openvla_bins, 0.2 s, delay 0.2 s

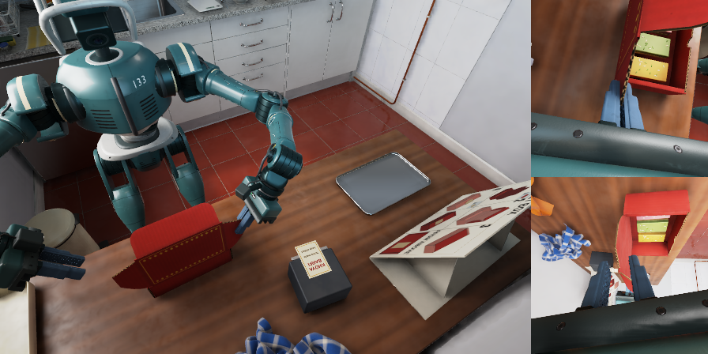R -363 173 576, 63 40 66, -48 -47 74, 25. L -64 123 733, -51 75 43, -48 -66 58, 2. Base. Camera 1637, 1 -66 -75

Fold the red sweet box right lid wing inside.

134 134 132 137 121 136 60 128 128 128 128 128 128 0 128 128 128
